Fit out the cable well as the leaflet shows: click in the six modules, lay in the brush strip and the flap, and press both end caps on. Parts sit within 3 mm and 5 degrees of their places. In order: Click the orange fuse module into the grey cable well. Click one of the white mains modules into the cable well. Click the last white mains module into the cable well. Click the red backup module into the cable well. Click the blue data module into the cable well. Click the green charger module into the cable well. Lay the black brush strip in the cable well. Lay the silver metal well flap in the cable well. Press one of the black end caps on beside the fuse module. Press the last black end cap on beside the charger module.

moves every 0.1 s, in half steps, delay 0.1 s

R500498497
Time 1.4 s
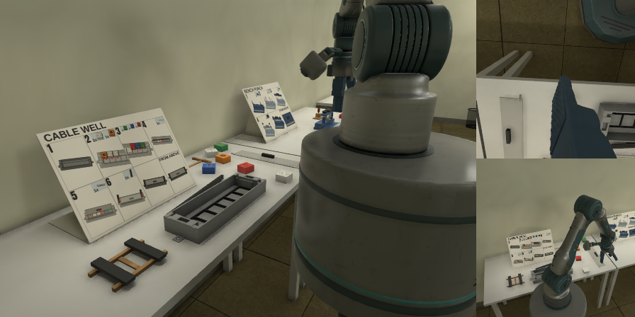C520 R581549501500600500428500430090e573411441

B501497500
B504489500
B509478500
B514467500
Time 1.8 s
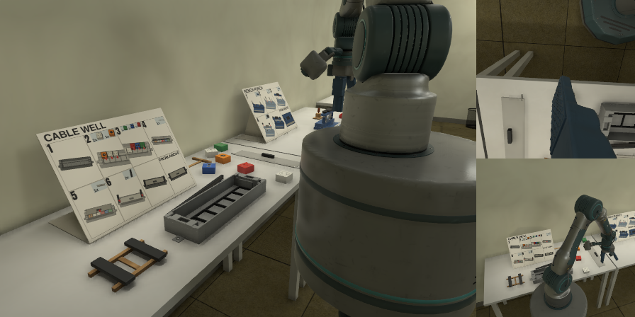C520 R582549505500600500428500430090e575412445

B519458501
B522449501
B524443501
B526438500
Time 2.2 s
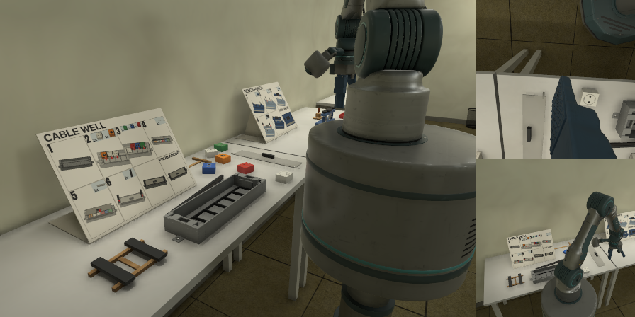C520 R590549525500600500429500430090e583412465

B527436500
B527435501
B526437501
B525442501
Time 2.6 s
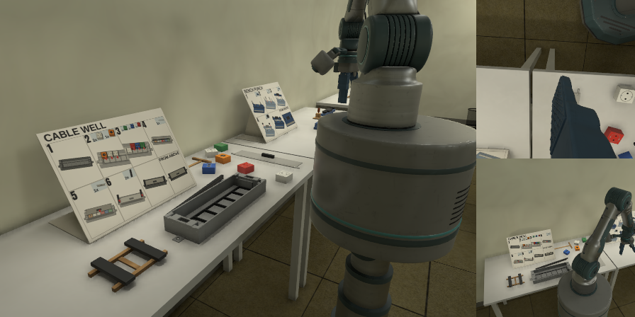C520 R601549551500600500429500430090e594411491

B522448500
B519456500
B515465500
B510475501
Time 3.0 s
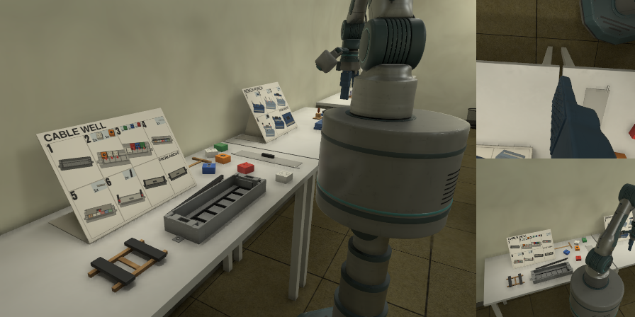C520 R609549570500600500429500430090e601411509

B505487501
hold
hold
hold
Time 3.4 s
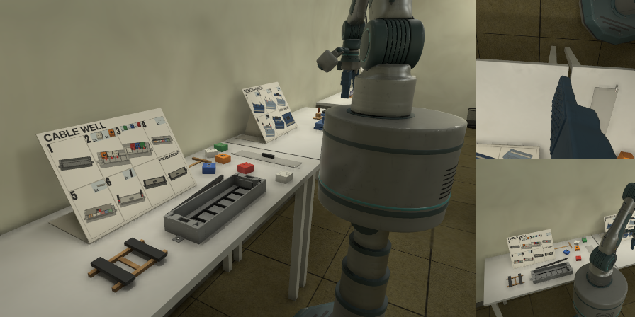C520 R610549573500600500429500430090e602411512

hold
hold
hold
hold
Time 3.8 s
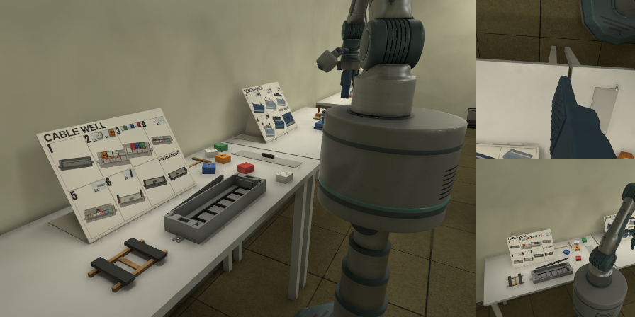C520 R610549573500600500429500430090e603411513

R490500496500496500500
R479506496500492500500
R460514494500486500500
R444522493500478500496
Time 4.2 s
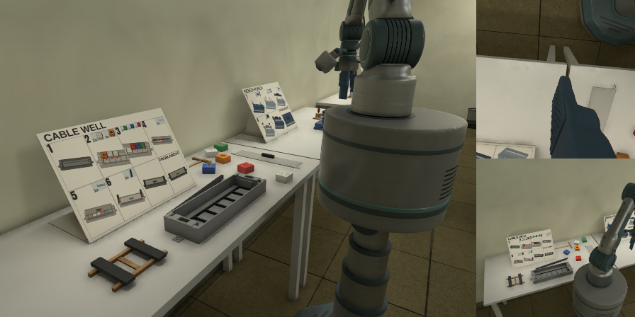C520 R606551573500600499433500426090e601412514

R424530491500472500500
R411536491500468500494
R407536490501466502500
R409532489501464502500
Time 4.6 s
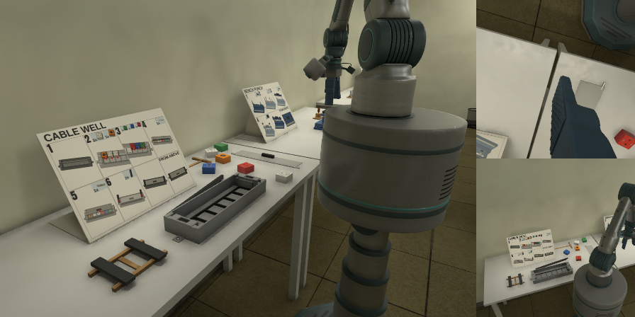C520 R589558572501600499450500413084e592415518

R413528485501464502500
R412528485501464502495
R411530485501466502500
R411532486501466502500
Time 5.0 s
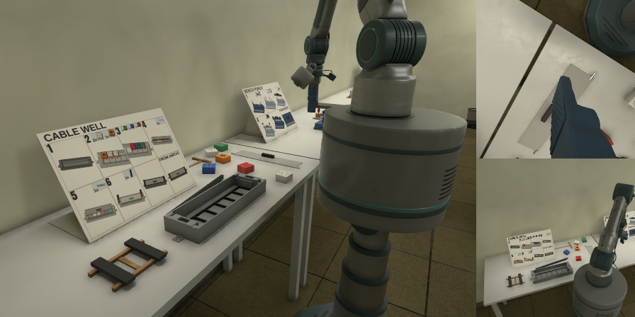C520 R571565569501600500474500404079e581418521

R409532487501464502500
R410530488500464502496
R411530486500464502500
R413530486500466502500
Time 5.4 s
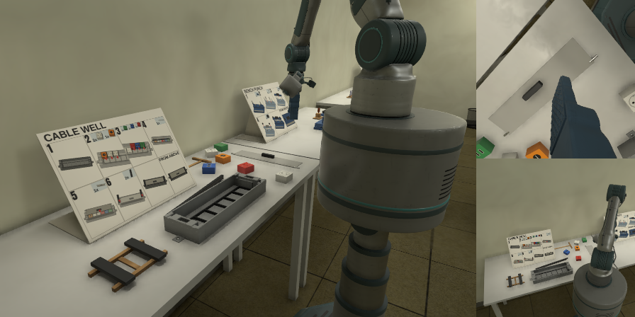C520 R553572567501600500499500400075e570424524

R410534487500466502500
R406534489500466502496
R407534488500464500500
R407534486500464500497
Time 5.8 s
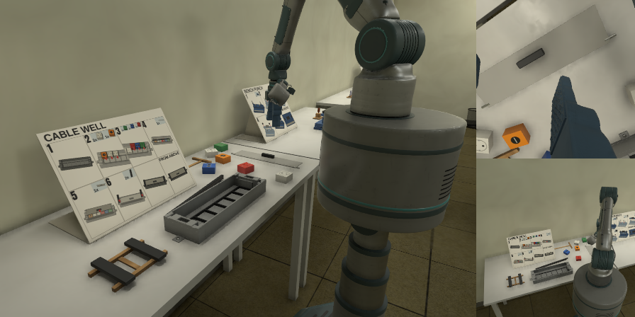C520 R534579565501600500524499403071e557431525

R408534482501466502500
R410534481501466503500
R408532483501466503500
R407532487499464502496
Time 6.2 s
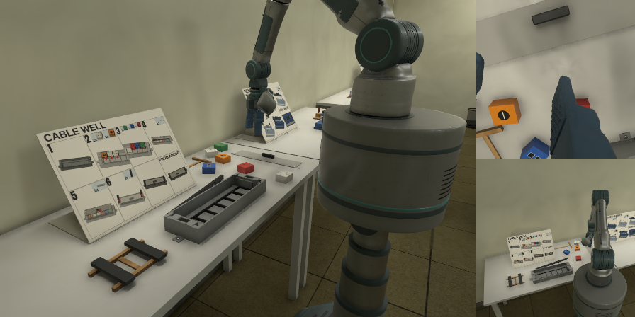C520 R515587562501600500547500412068e544439524

R406532489499464502500
R410534487501466503500
R419532487500470503500
R432526492502474501500
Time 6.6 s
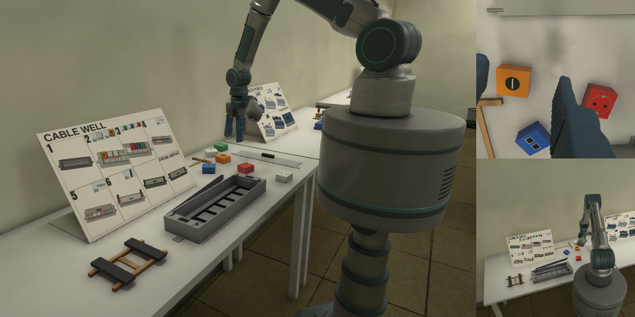C520 R496594559501600500567499426064e533449522

R453516496501482501500
R472510495501488501503
R487502496
R497500497
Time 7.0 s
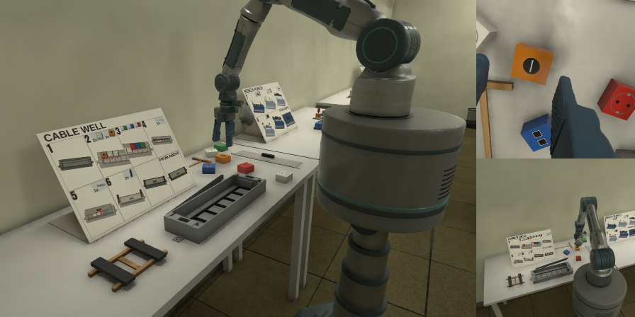C520 R489597559501600500574500433068e528454521

R501498499499500501494
hold
hold
hold
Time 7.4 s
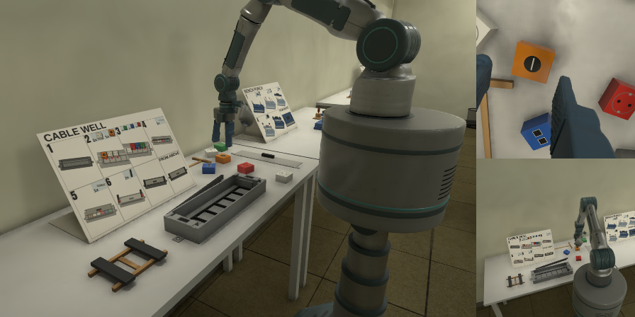C520 R489597559500600500574500433062e529454522

hold
hold
hold
R503494500
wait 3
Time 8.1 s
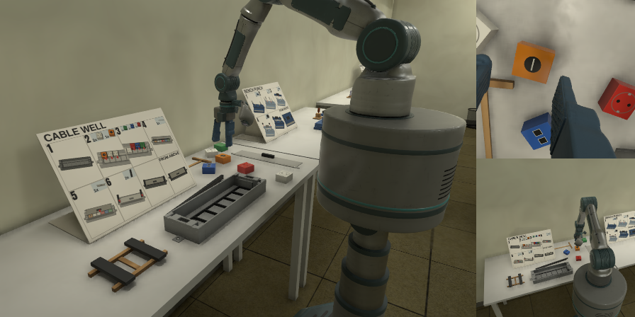C520 R489596559500600500574500433062e529453522

R501502499
R501506499
R503514500
R500520503
R500526506501502501500
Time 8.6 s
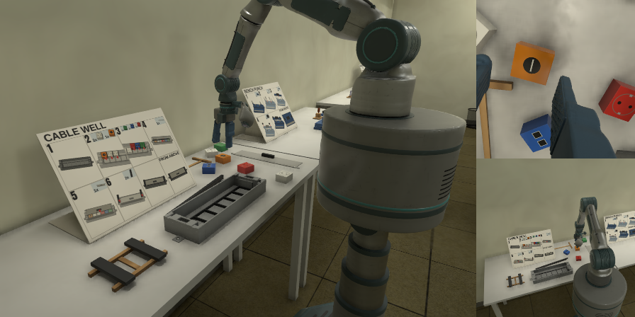C520 R489599559500600500574500433062e528456522

R498532507
R500532506
R501530504
R503526500
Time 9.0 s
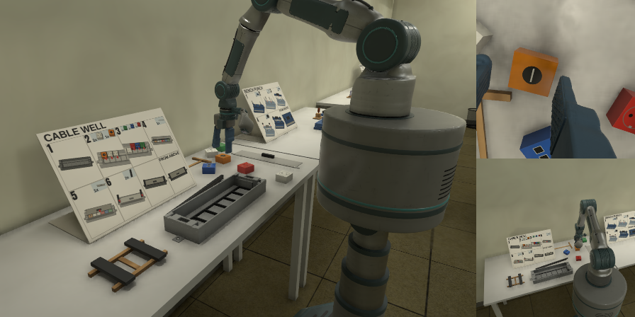C520 R489605560500600500573500432062e527460524

R503524500
R501520499
R501516499
R501510499
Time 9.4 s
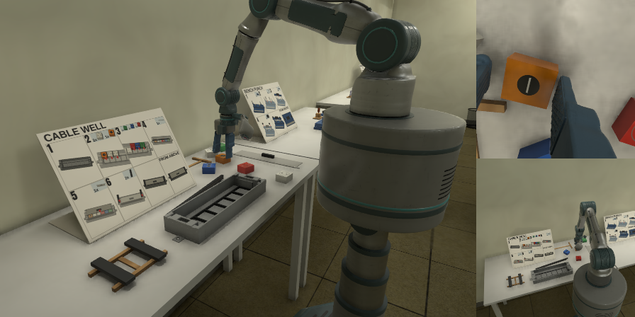C520 R489611561500600500573500432062e526465525

R501504499
R501500499
hold
hold
hold
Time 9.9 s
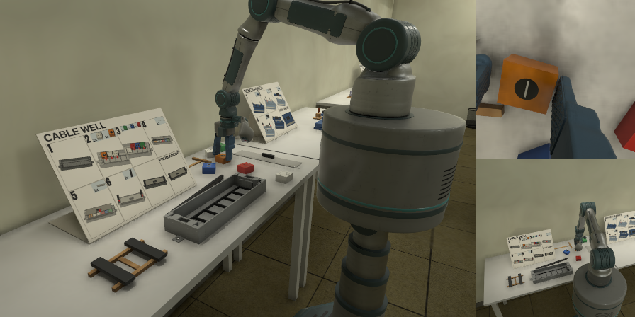C520 R489612560500600500573500432062e526466526

R501496499500500500474
hold
hold
hold
hold
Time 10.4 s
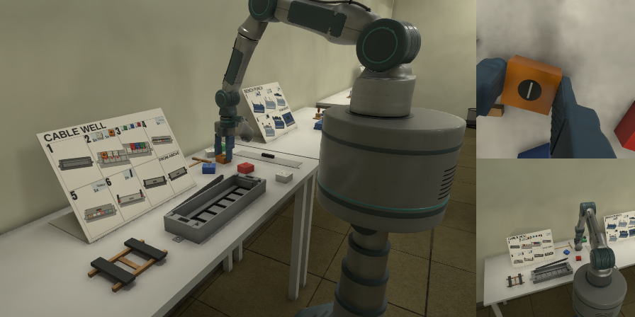C520 R489612560500600500573500432049e526466526

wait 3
R500490500
R500482500
R500466500
R503452497
R502440496
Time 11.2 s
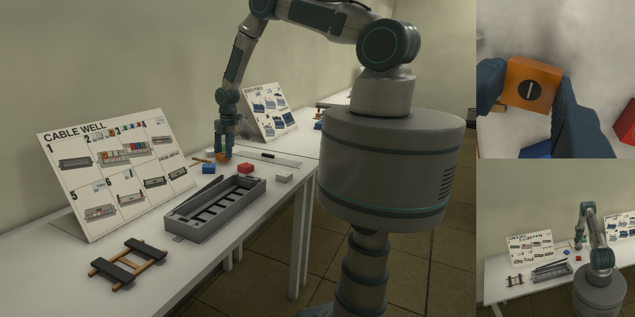C520 R489609561500600500573500432049e526464525

R500438489
R497446470499498499500
R494458452
R490474430500496500500
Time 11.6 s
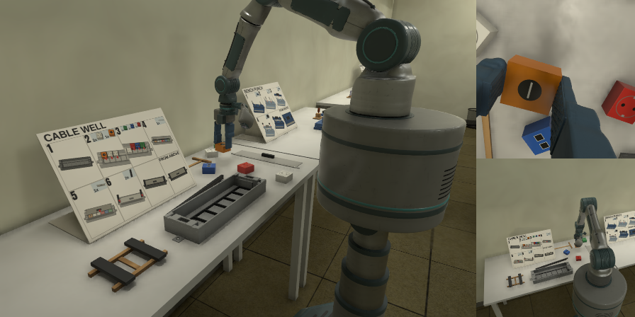C520 R488597557500600500574500432049e528452519

R490486415500496500500
R493494402500496500500
R492498397500496500500
R492498396499496498500
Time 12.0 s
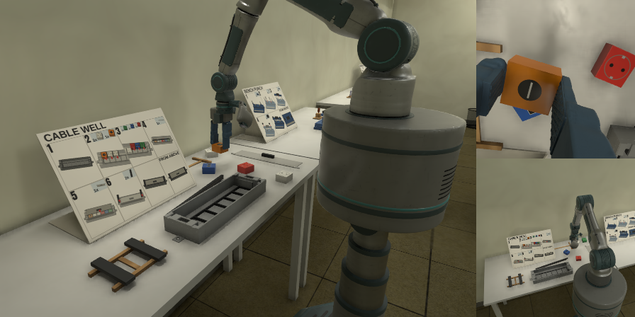C520 R486594539500600501575501434049e524446509

R490498396497496500500
R490498396497494500500
R492500397498494501500
R490500397
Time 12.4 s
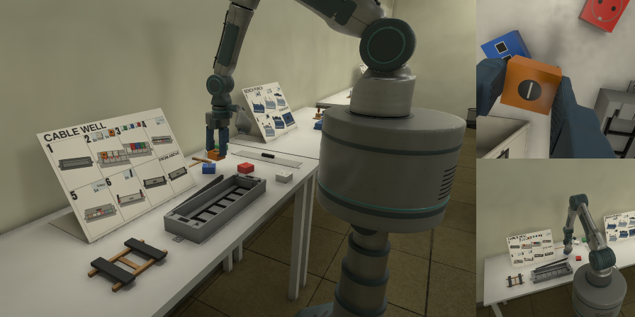C520 R484595518500600501578500437049e519443497

R489500396498496501500
R492498397498494501500
R496496397
R496496398498496501500
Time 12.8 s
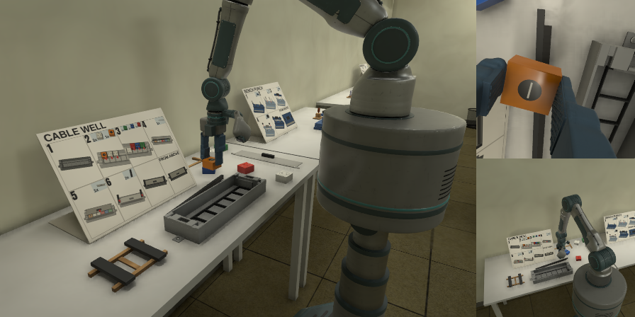C520 R482595497500600501580501440049e515441484

R491496397499496498500
R492496399499494498500
R494494400498494501500
R494496399498494501500
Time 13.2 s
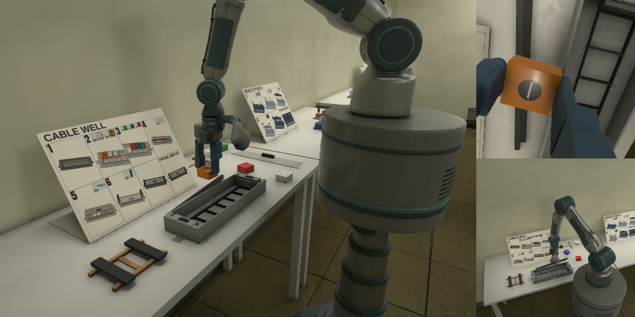C520 R480595476501600501582500442049e512441469

R490496395
R490496393497496499500
R494496395498494501500
R494498401498494501500
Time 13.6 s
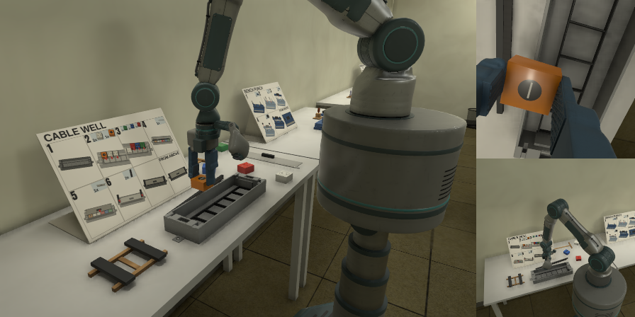C520 R478594455501600501583500445049e512441453

R489502407498496501500
R490510421
R497518438498498501500
R501528460
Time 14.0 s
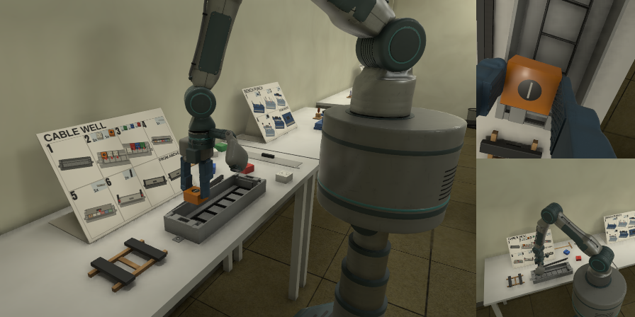C520 R476596437500600501585500447049e511444442

R501534478498498501500
R501536490
R500530496
R502520499
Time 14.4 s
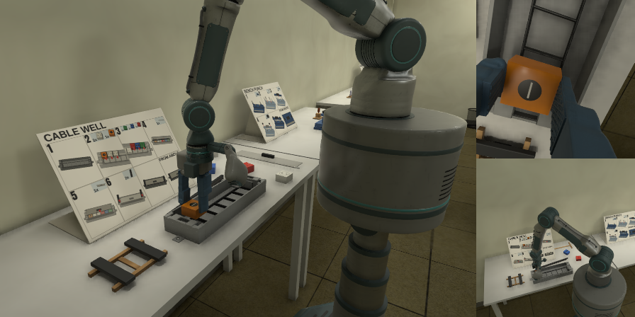C520 R475603432500600500585500448049e508450439

R502512499
hold
hold
hold
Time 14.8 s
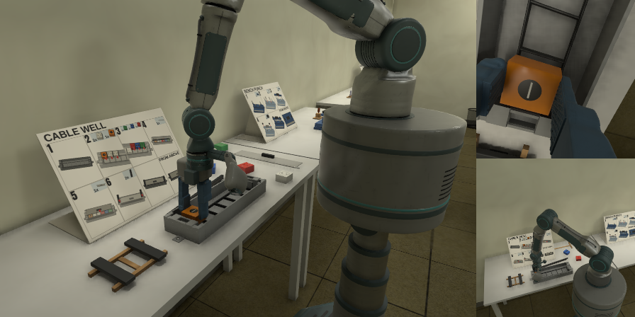C520 R475606432500600500585500448049e507452439

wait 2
R505498501
R508500502
hold
R504502502
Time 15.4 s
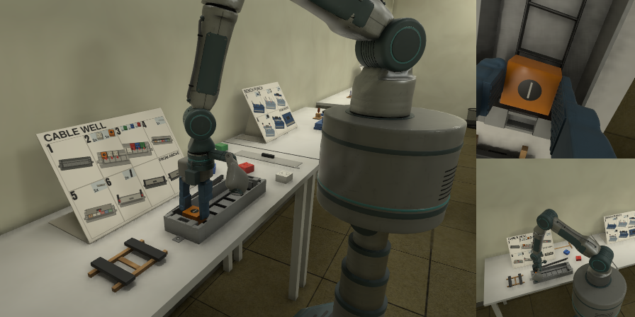C520 R476606432500600500585500448049e507452439

R503506501
R503508501
R503508501
R504506500
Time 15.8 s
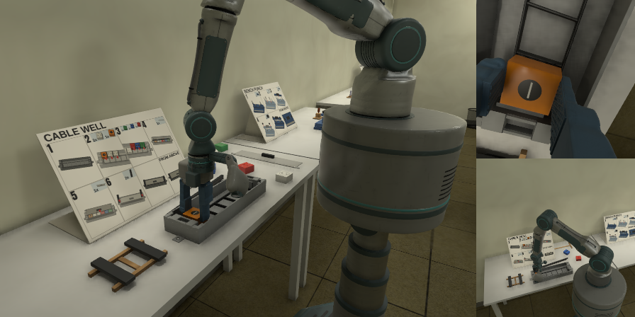C520 R476608432500600500585500448049e506454439

R504506500
R503508501
R503508501
R503510501
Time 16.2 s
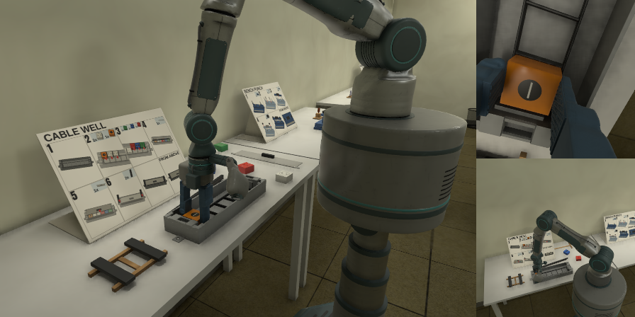C520 R476609432499600500585501448049e506454439

R503512501
R503514501
R503496501500500500500
hold
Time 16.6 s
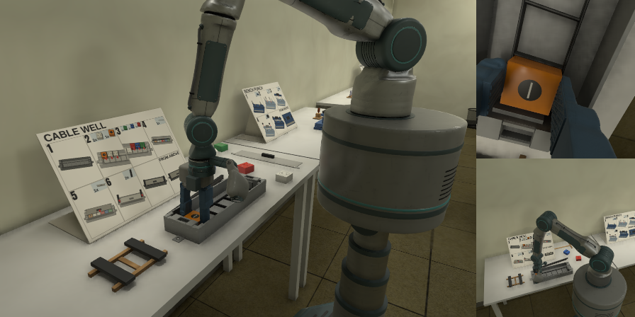C520 R476610432499600500585501448049e505455439

R503490501500500500500
hold
hold
R503492501
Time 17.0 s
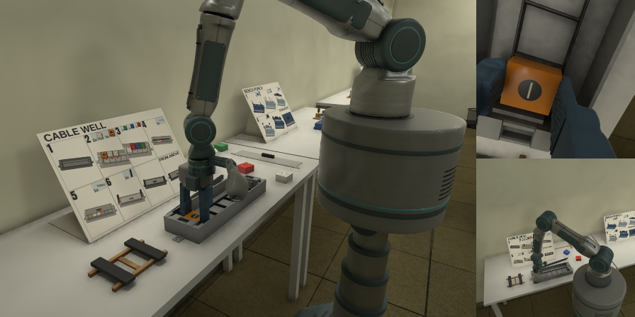C520 R476610432500600500585500448049e505455439

R503496501500500500500
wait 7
R503498501500500500515
R504494500500500500506
R506492501
R507490500
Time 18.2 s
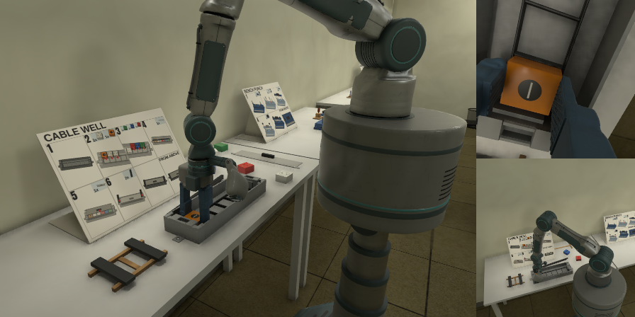C520 R476610432500600500585500448056e506455439

hold
hold
hold
R501490502
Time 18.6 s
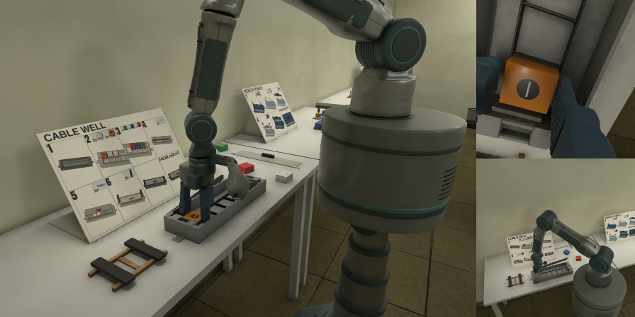C520 R476609432500600500585500448055e506454439

R501480502
R500464500
R502452499501500502500
R508446505501504502500
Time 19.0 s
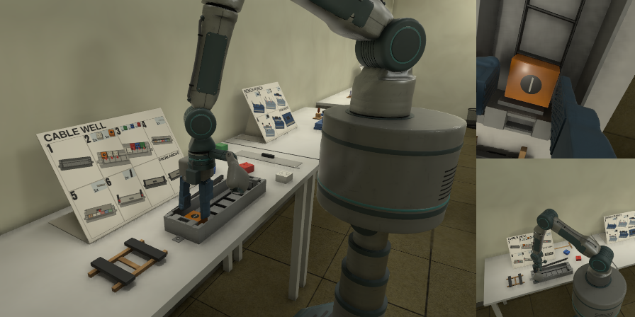C520 R476603433500600500585500448055e508449440

R517450513500510500500
R525462529500516500500
R533474540500524500504
R543486551500530500500
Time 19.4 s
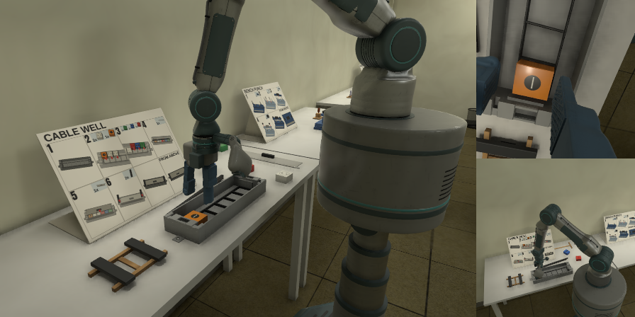C520 R480596438499600500579501439058e512441443

R547492555500536500500
R550496558500536500500
R550500560501536499500
R550502561501536499500
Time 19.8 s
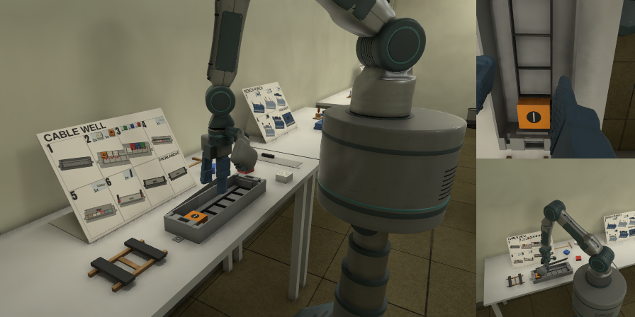C520 R490595449500600500561500421059e513438451

R549502561500538500503
R552500559500538500500
R552498558500536500500
R550498558500536500496
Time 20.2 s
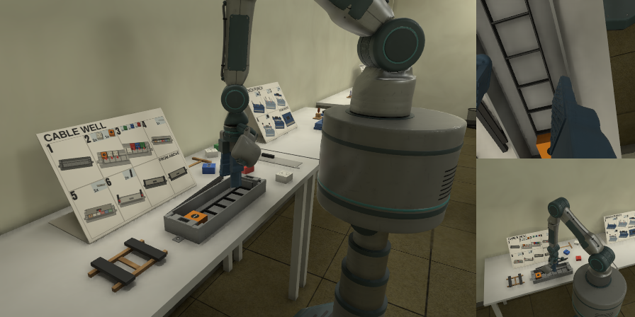C520 R500596462500600500538500408062e514437461

R547498559500536500497
R549500561500536500500
R552502562500536500500
R553506560500536500500
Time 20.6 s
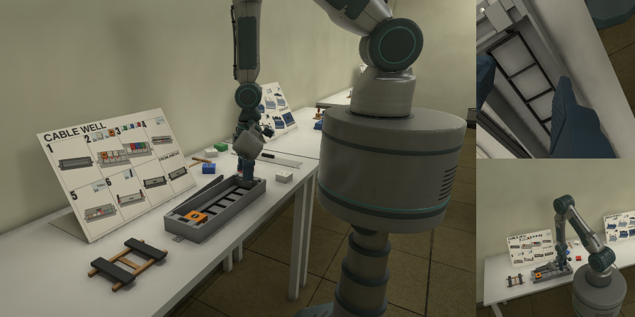C520 R509596474500600500513500401059e515437473

R551506557502536500500
R550502557502536500500
R552496556502536500505
R550494557500536500500
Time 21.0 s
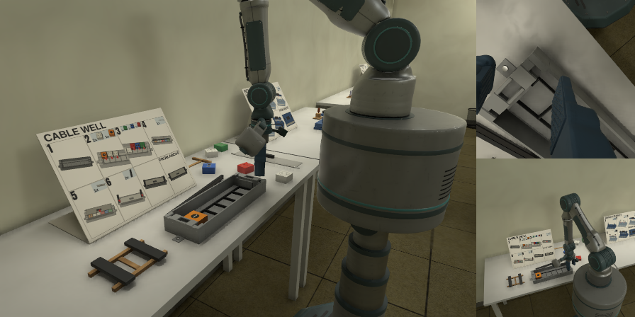C520 R519597486499600500487500401064e518438486

R549496554500538500500
R547496554502538500497
R550496553502536499500
R548498553502534499500
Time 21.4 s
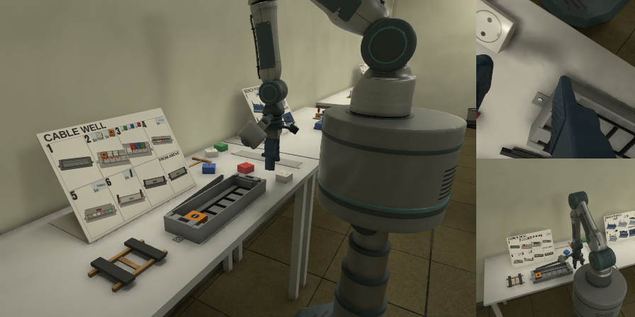C520 R529597497500600500462500408061e525437500

R545504555500534500500
R539516548500530500500
R530526540502522499500
R518536524502514499500
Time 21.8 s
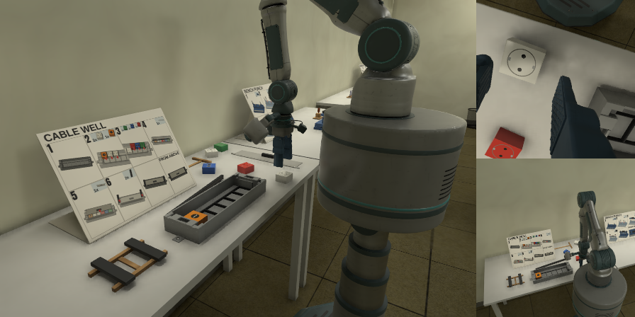C520 R537600507500600500443499418061e531441512

R507540514502508499500
R502542503
R500538500
R500530497
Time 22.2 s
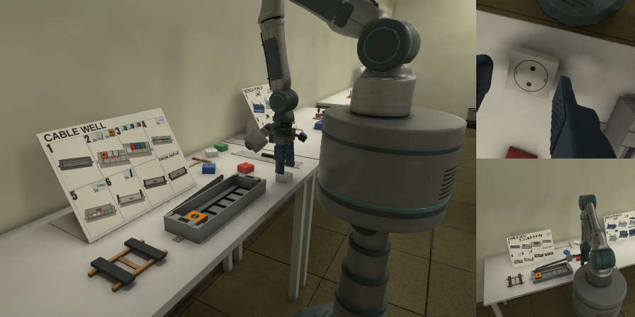C520 R537608509500600500440500420061e527450517

R502522499501500502500
R502514499
R502508499
hold
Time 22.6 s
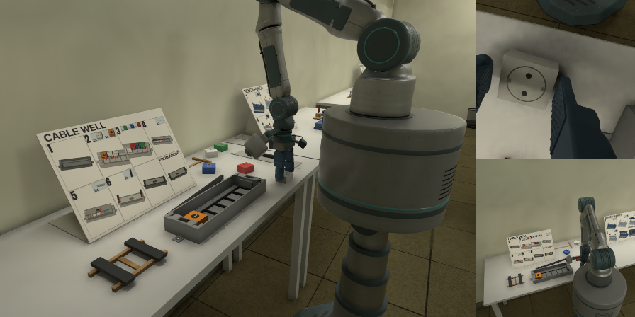C520 R537612509500600500440500420061e526454519

R502500499
hold
hold
R504498502500500500475
R507496502
